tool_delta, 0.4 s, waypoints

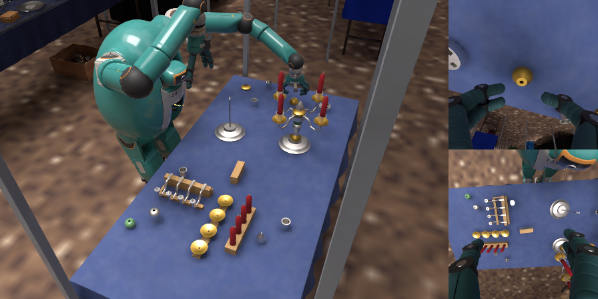R -97 664 1154, 0 100 0, 40 0 92, 126, tips 0 -75 146, 12 74 147, -12 74 147. L 337 1054 1629, 11 93 35, -99 7 13, 53, tips 0 36 133, 12 -35 134, -12 -35 134. Base. Camera 1883, -1 66 75, 100 2 0

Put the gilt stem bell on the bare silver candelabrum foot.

R500500500 L508498569500500501501t500500500i500499500m500499500
